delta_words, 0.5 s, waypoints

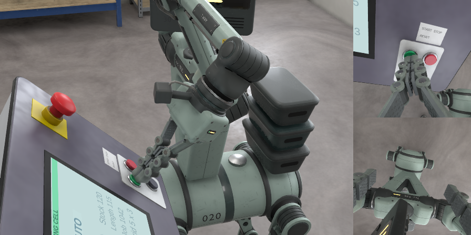R -174 361 1189, 0 100 0, -28 0 96, 116. L -46 498 652, -60 80 -6, -49 -31 82, 0. Camera 1659, 1 52 86, 100 -1 0

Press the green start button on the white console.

R left 1 L right 58 up 67 away 11 tipaway 0 open 41
